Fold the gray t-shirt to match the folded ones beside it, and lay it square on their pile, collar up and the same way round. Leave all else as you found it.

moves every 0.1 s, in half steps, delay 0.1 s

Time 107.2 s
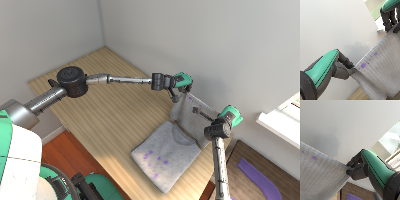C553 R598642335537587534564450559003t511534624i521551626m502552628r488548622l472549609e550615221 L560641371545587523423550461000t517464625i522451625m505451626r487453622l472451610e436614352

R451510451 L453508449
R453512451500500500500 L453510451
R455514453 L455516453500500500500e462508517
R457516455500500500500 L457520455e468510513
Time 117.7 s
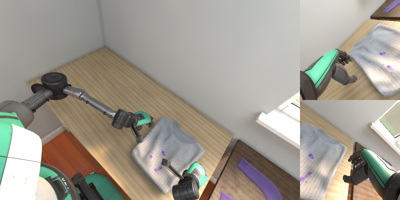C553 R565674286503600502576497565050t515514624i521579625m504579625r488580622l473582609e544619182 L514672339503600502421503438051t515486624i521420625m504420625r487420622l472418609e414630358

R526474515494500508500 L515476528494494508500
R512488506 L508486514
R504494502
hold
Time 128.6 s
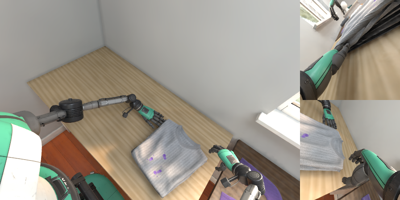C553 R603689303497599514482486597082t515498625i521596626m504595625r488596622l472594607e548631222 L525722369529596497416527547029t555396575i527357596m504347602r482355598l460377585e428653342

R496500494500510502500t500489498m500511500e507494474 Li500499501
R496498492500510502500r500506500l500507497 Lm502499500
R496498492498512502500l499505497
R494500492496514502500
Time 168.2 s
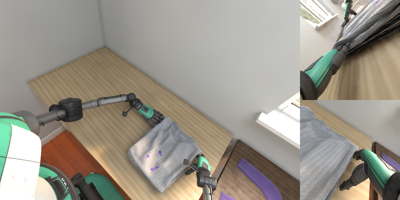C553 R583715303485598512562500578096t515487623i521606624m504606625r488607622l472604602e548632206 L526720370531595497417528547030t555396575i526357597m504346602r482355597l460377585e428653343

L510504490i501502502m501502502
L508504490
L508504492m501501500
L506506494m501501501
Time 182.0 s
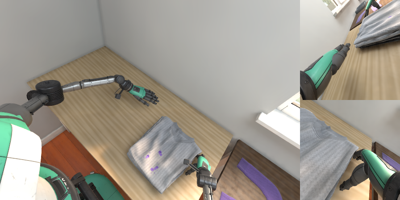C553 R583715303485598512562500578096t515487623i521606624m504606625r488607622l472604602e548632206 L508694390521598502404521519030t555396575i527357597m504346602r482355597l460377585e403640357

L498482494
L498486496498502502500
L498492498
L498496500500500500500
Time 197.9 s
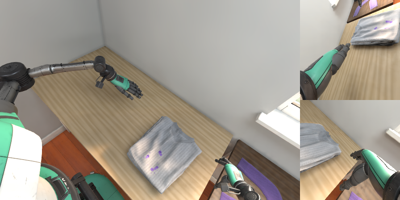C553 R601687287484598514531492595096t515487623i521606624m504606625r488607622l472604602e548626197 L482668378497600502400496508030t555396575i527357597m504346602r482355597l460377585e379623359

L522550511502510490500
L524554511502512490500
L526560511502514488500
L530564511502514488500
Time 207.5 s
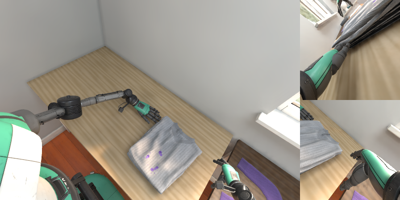C553 R599693288484598513538494592096t515487623i521606624m504606625r488607622l472604602e548627196 L517721377528596496416527548030t555396575i527357597m504346602r482355597l460377585e425651345

R482536510498514502500 L488498510
R480540510496516502500 L488498510
R478542511496516502500 L490496508
R476544513498516502500 L492494508
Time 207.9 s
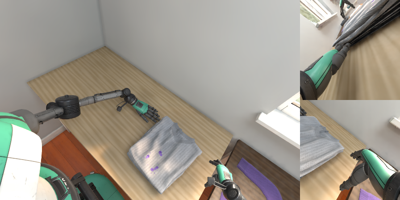C553 R595701290484598512548497588096t515487623i521606624m504606625r488607622l472604602e548629196 L515721379529596497416527548030t555396575i527357597m504346601r482355597l460377585e423651346

R472544517498514502500e502502512 L494488504e486492512
R470544517496514502500 L496486504e482490510
R470538519496512500500 L500490500e488494504
R470534519498512500500 L504496496e498498498
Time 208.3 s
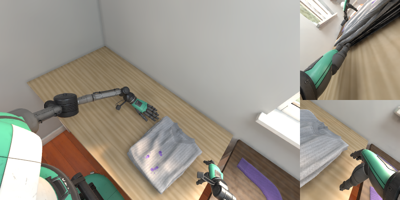C553 R590710293484598512555499583096t515487623i521606624m504606625r488607622l472604602e548629199 L514719380529596497416527548030t555396575i527357597m504346601r482355597l460377585e421650348

R470524519498510500500 L508498490500500500500e500500498
R472516517500508500500 L510500488
R476508515500506500500 L510502490
R478506513 L510502490
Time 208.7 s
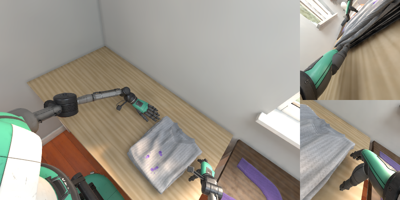C553 R584714297485598512561500579096t515487623i521606624m504606625r488607622l472604602e548630201 L516719378529596497416527548030t555396575i527357597m504346601r482355597l460377585e422650347

R482502512500502500500 L508500492
R486502510500502500500 L506500492
R490500508 L506500494
R490500506
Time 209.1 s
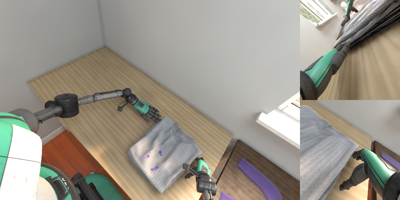C553 R581715299485598512562500578096t515487623i521606624m504606625r488607622l472604602e548631202 L518719377529596497416527548030t555396575i527357597m504346601r482355597l460377585e422651347

R494500504 L502500498
Ri501500500
R498500502500500500500
Ri502500500
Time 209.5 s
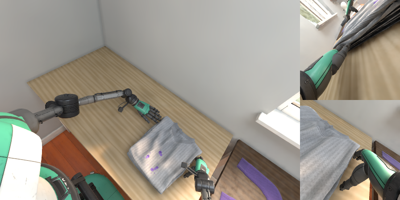C553 R580715300485598512563500578096t515487623i520606624m504606625r488607622l472604602e548631202 L518719376529596497416527548030t555396575i527357597m504346601r482355597l460377585e422651347

L500500500
hold
R500498500
Ri502499500
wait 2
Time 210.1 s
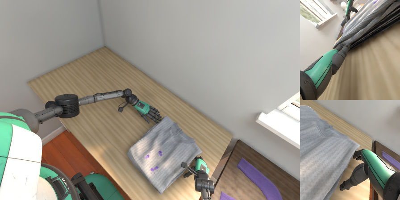C553 R580715300485598512563500578096t515487623i521605624m504606625r488607622l472604602e548631202 L518719376529596497416527548030t555396575i527357597m504346601r482355597l460377585e423651347

hold
Ri502500500
hold
Ri501498500
Ri501497501
Ri500495502
Ri500494502
Ri500493502
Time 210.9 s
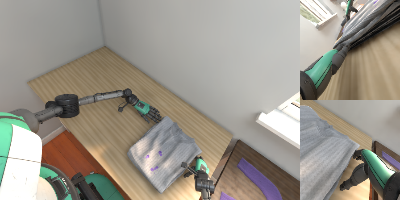C553 R580715300485598512563500578096t515487623i521603625m504606625r488607622l472604602e548631202 L518719376529596497416527548030t555396575i527357597m504346601r482355597l460377585e423651347

Ri500494501
Ri500495501
Ri500495501
Ri500495502
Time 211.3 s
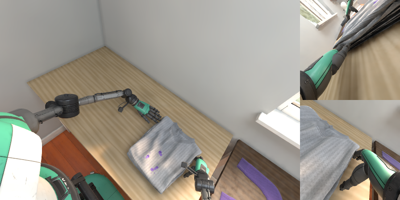C553 R580715300485598512563500578096t515487623i521596626m504606625r488607622l472604602e548631202 L518719377529596497416527548030t555396575i527357597m504346601r482355597l460377585e423651347

Ri500503500
Ri500510498
Ri500511497
hold
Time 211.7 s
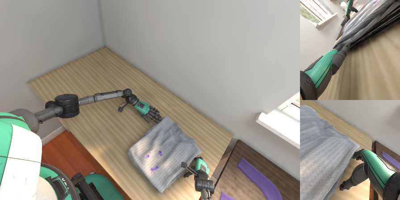C553 R580715300485598512562500578096t515487623i521603625m504606625r488607622l472604602e548631202 L518719376529596497416527548030t555396575i527357597m504346601r482355597l460377585e423651347

Ri500503499
hold
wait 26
L502500498
L504502496
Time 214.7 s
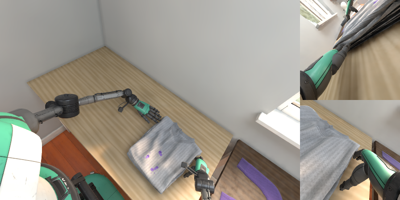C553 R580715300485598512562500578096t515487623i521605624m504606625r488607622l472604602e548631202 L518719376529596497416527548030t555396575i527357597m504346601r482355597l460377585e423651347

L506502496
L506502494
L508502492
L510502490
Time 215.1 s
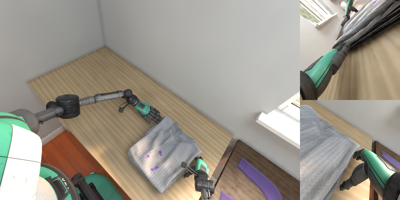C553 R580715300485598512562500578096t515487623i521605624m504606625r488607622l472604602e548631202 L520720375529596497416527548030t555396575i527357597m504346601r482355597l460377585e424651346

L512502490
L512502488
L512502488
L510500490m501499498
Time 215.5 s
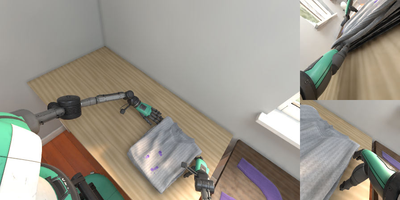C553 R580715300485598512562500578096t515487623i521605624m504606625r488607622l472604602e548631202 L522720373529596497416527548030t555396575i526357597m504346601r482355597l460377585e426651345

L510500492
L508500492
L506500492
Lm500498497
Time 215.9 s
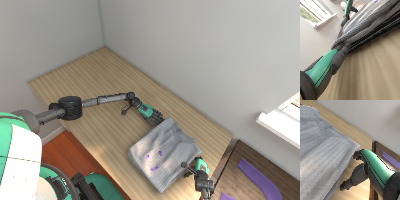C553 R580715300485598512562500578096t515487623i521605624m504606625r488607622l472604602e548631202 L524720372529596497416527548029t555396575i526357597m504347603r482355597l460377585e426651344

L502500498m500498496
L502500498m500498496
Lm501498495
Lm501497493
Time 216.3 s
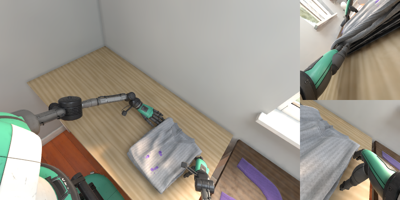C553 R580715300485598512562500578096t515487623i521605624m504606625r488607622l472604602e548631202 L524720371529596497416527548029t555396575i526357597m504347603r482355597l460377585e427652344

Lm501496492
Lm500498496
Lm500499500
Lm499501503
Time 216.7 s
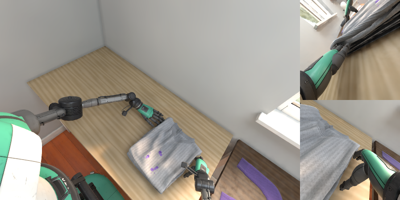C553 R580715300485598512562500578096t515487623i521605624m504606625r488607622l472604602e548631202 L524720371529596497416527548031t555396575i526357597m505343595r482355597l460377585e427651344

hold
Lm500503505
hold
hold
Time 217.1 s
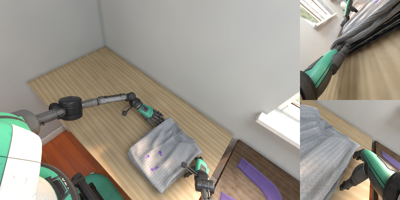C553 R580715300485598512562500578096t515487623i521605624m504606625r488607622l472604602e548631202 L524720371529596497416527548030t555396575i526357597m505345600r482355597l460377585e427651344

hold
Lm500501502
hold
Lm500502502
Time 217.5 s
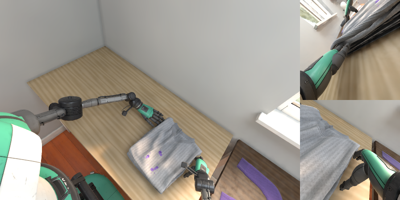C553 R580715300485598512562500578096t515487623i521605624m504606625r488607622l472604602e548631202 L524720371529596497416527548030t555396575i526357597m505346601r482355597l460377585e427651344

hold
hold
Lm500500499
hold
Lm500499499
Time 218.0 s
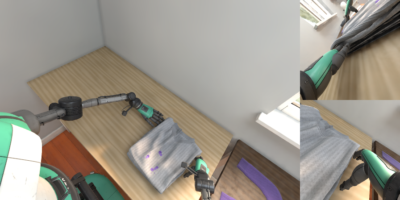C553 R580715300485598512562500578096t515487623i521605624m504606625r488607622l472604602e548631202 L524720371529596497416527548029t555396575i526357597m505347602r482355597l460377585e427651344

hold
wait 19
L498500502
L496500504
L494500506
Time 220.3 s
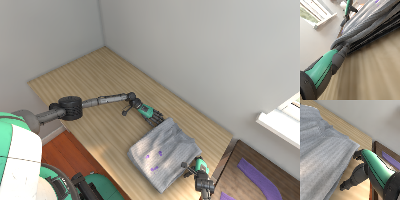C553 R580715300485598512562500578096t515487623i521605624m504606625r488607622l472604602e548631202 L524720371529596497416527548030t555396575i526357597m505346602r482355597l460377585e427651344

L490498508
L488498510
L486498512
L484498514
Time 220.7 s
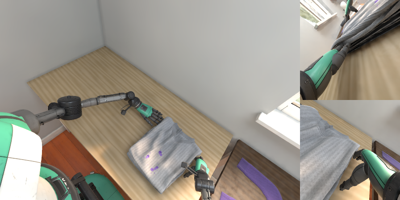C553 R580715300485598512562500578096t515487623i521605624m504606625r488607622l472604602e548631202 L522720373529596497416527548030t555396575i526357597m505346602r482355597l460377585e425651345

L480498518
L475498521
L473496523
L471494523
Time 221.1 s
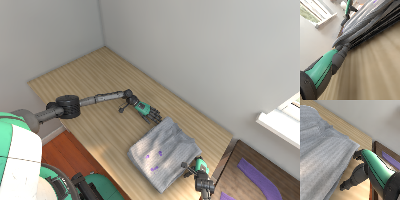C553 R580715300485598512562500578096t515487623i521605624m504606625r488607622l472604602e548631202 L518720377529596497416527548030t555396575i526357597m505346602r482355597l460377585e423651346

L469494523
L472492519500498500500
L474490517
L476486511500496500500
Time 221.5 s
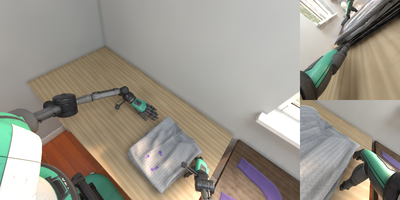C553 R580715300485598512562500578096t515487623i521605624m504606625r488607622l472604602e548631202 L512719382529596498416527547030t555396575i526357597m505346602r482355597l460377585e418651348

L478484509500494502500e464490515
L482484508500494502500
L486482506500496502500
L488488502500496502500
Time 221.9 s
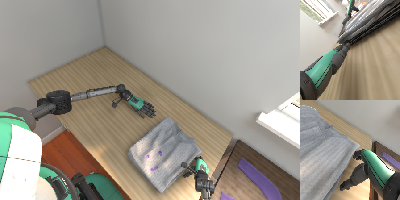C553 R580715300485598512562500578096t515487623i521605624m504606625r488607622l472604602e548631202 L507715384528596499414525544030t555396575i526357597m505346602r482355597l460377585e411649351

L490490500500496500500
L492492500
L496492500500498500500
L498494502
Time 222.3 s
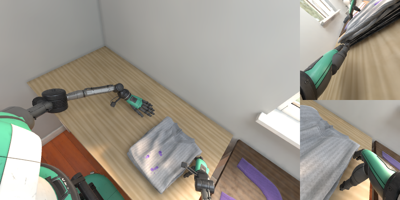C553 R580715300485598512562500578096t515487623i521605624m504606625r488607622l472604602e548631202 L506713384528596499413525542030t555396575i526357597m505346602r482355597l460377585e407649352

hold
hold
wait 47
R502500498 L502498498
R506500494 L504496496
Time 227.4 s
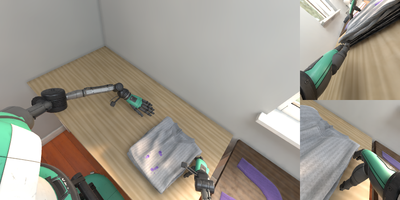C553 R580715300485598512562500578096t515487623i521605624m504606625r488607622l472604602e548631202 L506713384527596500413525542030t555396575i526357597m505346602r482355597l460377585e407649352

R510498492 L504494494
R514496490500498500500 L506492494
R518494488 L506490494500500498500
R522494487500498500500 L508490494
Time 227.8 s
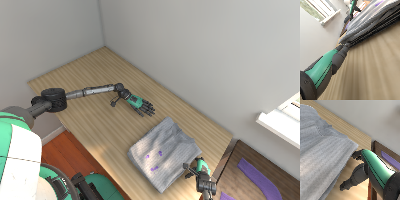C553 R583714298485598512562500579096t515487623i521605624m504606625r488607622l472604602e548630201 L507711383528596500413525542030t555396575i526357597m505346602r482355597l460377585e407648352

R524490485500496500500 L510490492500500498500
R528486483500494500500 L514486490
R533480479502492500500 L516484488498502498500
R533472479502490500500 L516484486498502498500
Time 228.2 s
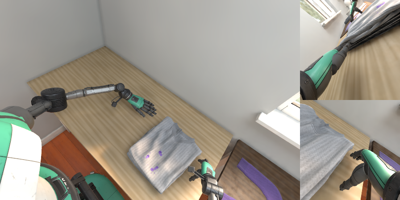C553 R589712295484598512558500581096t515487623i521605624m504606625r488607622l472604602e548630200 L510709381529596499413526542030t555396575i526357597m505346602r482355597l460377585e408648352

R533462479502486498500 L520486484498500496500
R532452483504484498500 L522486483
R530448483504484498500 L524488481498502496500
R526448485504484496500 L529490479
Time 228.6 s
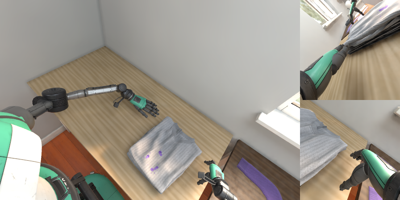C553 R595704291484598512551497586096t515487623i521605624m504606625r488607622l472604602e548629197 L514707378531595498414528542030t555396575i526357597m505346602r482355597l460377585e409648352

R520450488504484496500 L531496475498502496500
R518454488504484498500 L535496473
R516456490502484500500 L537498471498502496500e524500495
R512460492502486500500 L539498471
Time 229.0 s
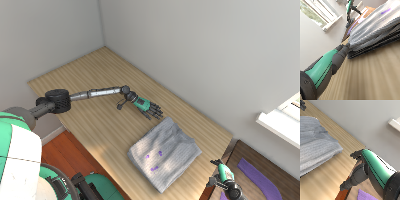C553 R599694288484598513541494591096t515487623i521605624m504606625r488607622l472604602e548627196 L520706373533594497415531543030t555396575i526357597m505346602r482355597l460377585e414649351

R510466496502488500500 L539500471498502496500
R508470496502492500500 L537500471
R504476498502492498500e502486500 L535498473
R502480498502494498500e502488500 L531500477500500498500
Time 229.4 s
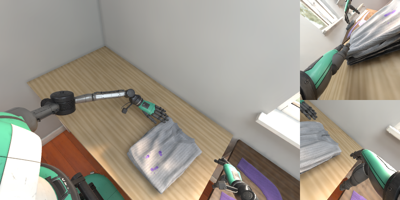C553 R601687288484598513533493594096t515487623i521605624m504606625r488607622l472604602e548626196 L529706366535594495416533544030t555396575i526357597m505346602r482355597l460377585e419649349

R502486498 L527510477500500496500
R502490498500496500500 L525520479
L518530484
L512530488
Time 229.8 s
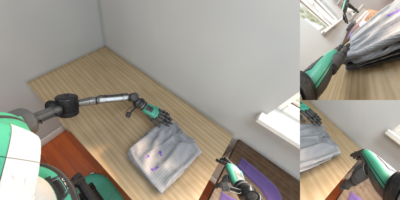C553 R601685287484598513530492595096t515487623i521605624m504606625r488607622l472604602e548625197 L534709362536593495417535544030t555396575i526357597m505346602r482355597l460377585e425651345

L506528494
L502524498
L500522500
L498522500
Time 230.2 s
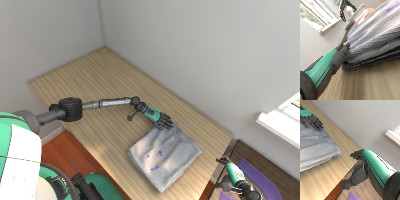C553 R601685287484598513530492595096t515487623i521605624m504606625r488607622l472604602e548625197 L535714361536593495417535544030t555396575i526357597m505346602r482355597l460377585e428653342

L500518500
L500514500
L500512500
L498510500
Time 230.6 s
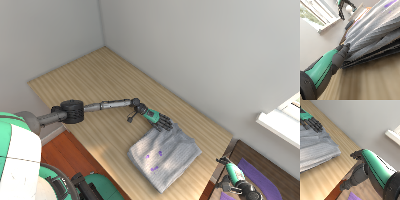C553 R601685287484598513530492595096t515487623i521605624m504606625r488607622l472604602e548625197 L535718361536593494417535543030t555396575i526357597m505346602r482355597l460377585e429654340

L498508500
L500508500
hold
R500498500
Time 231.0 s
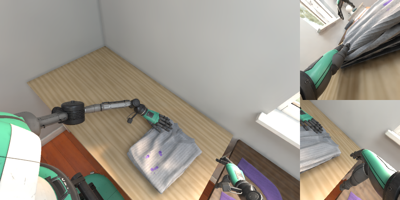C553 R601685287484598513530492595096t515487623i521605624m504606625r488607622l472604602e548625197 L535720361537593494417535543030t555396574i526357597m505346602r482355597l460377585e430654340

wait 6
Lt501500499
hold
Lr500500501
hold
hold
